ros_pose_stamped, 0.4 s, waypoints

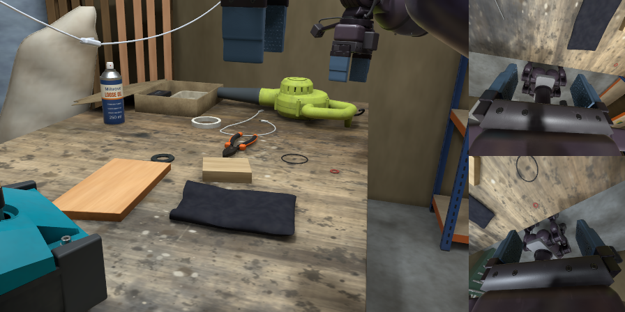R 546 -426 197, 2 13 -99, -37 -92 -13, 94. L 632 71 300, 0 0 -100, 0 -100 0, 94. Camera 521 518 344, 27 -90 -35, -96 -29 2
right_pose: {position: {x: 0.5462, y: -0.4264, z: 0.1967}, orientation: {x: -0.979, y: 0.191, z: 0.001, w: 0.065}}
right_gripper: {position: 0.0940}
left_pose: {position: {x: 0.6317, y: 0.0706, z: 0.3002}, orientation: {x: 1.000, y: 0.000, z: 0.000, w: 0.000}}
left_gripper: {position: 0.0940}

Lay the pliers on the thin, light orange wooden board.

right_pose: {position: {x: 0.6214, y: -0.4436, z: 0.1302}, orientation: {x: -0.905, y: 0.407, z: 0.039, w: 0.116}}
left_pose: {position: {x: 0.6317, y: 0.0707, z: 0.3000}, orientation: {x: 1.000, y: 0.000, z: 0.000, w: 0.000}}
